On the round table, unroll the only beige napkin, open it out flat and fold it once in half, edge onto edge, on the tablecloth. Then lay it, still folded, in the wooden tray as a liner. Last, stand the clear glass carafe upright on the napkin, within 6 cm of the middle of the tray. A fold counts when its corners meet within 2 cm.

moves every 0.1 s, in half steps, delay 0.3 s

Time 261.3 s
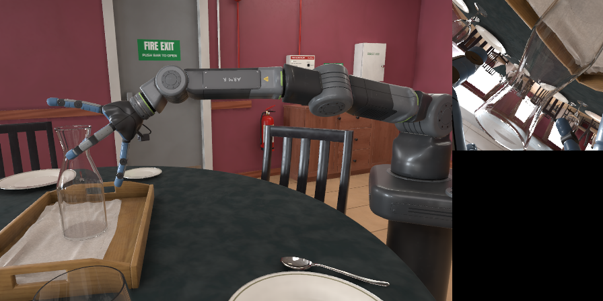C512 R422537420417553482521500402124t500430647i614500630m500569647r386500629e565509440

hold
hold
hold
hold
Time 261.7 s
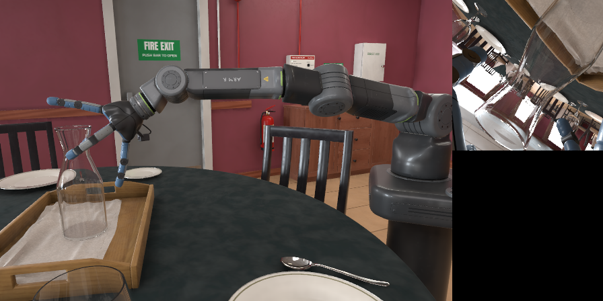C512 R422537420417553482521500402124t500429647i615500629m500570647r385500629e565509440

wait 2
R506494501
R517486505
R533476507
R547470510
R559464511
R567460513
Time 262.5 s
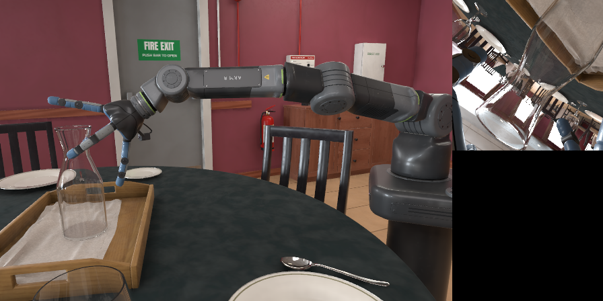C512 R423536420417553482521500402125t500429647i615500629m500570647r385500629e566507438

R576454516
R586448518
R594442519
R596442519
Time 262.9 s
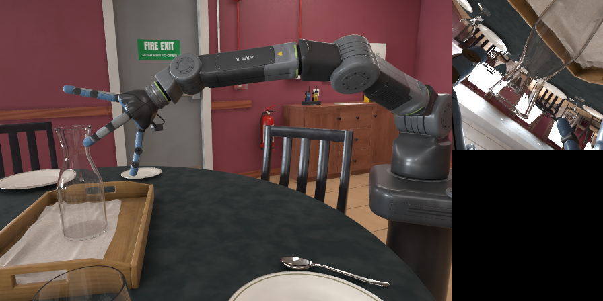C512 R432530422417553482521500402125t500429647i615500629m500570647r385500629e576492430

R586446520
R568458517
R545472511
R523486506
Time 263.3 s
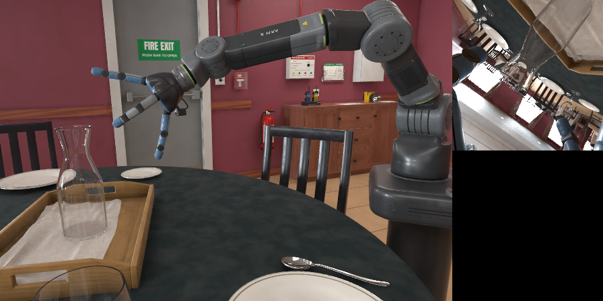C512 R448520425417553482521500402125t500429647i615500629m500570647r385500629e590475427

hold
hold
hold
hold
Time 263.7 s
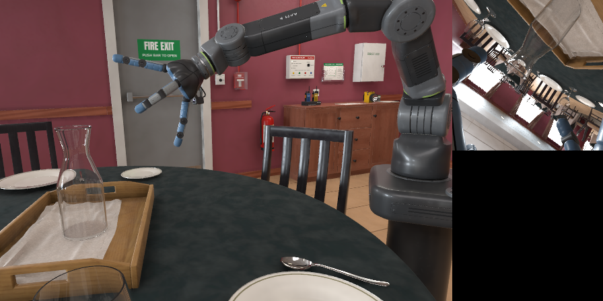C512 R457514428417553482521500402125t500429647i615500629m500570647r385500629e599467429

hold
hold
hold
hold
